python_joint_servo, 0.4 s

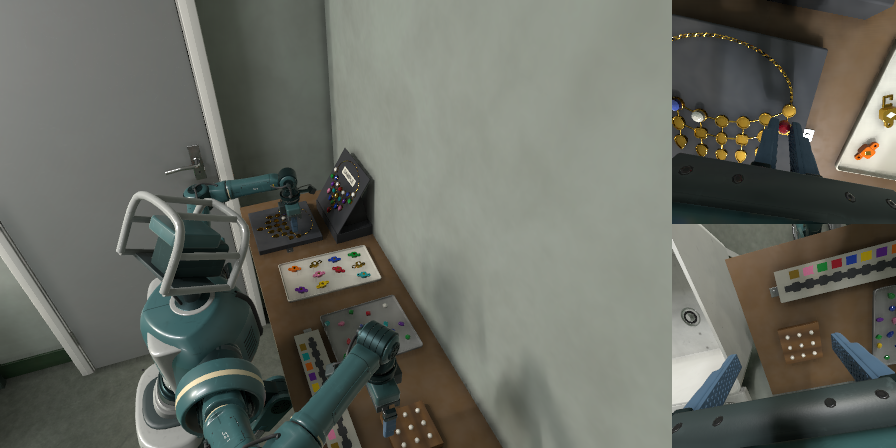R joints -10 123 30 112 -53 92 -145, 353 -326 237, 0 0 -100, 0 100 0, 110. L joints 90 90 -86 100 -89 94 7, 367 509 66, 0 -1 -100, -4 -100 1, 14. Torso joints 253. Base. Camera 157 -792 1124, 21 75 -63, 95 -31 -5
right.servo_j([-0.171, 2.153, 0.520, 1.956, -0.926, 1.608, -2.538])
right.gripper.move(0.110)
left.servo_j([1.574, 1.578, -1.492, 1.742, -1.551, 1.646, 0.130])
left.gripper.move(0.014)
torso.move(0.253)
base.move(0.000, 0.000, 0.000)

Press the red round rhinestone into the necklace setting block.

left.servo_j([1.542, 1.646, -1.468, 1.555, -1.563, 1.633, -0.097])
left.gripper.move(0.000)
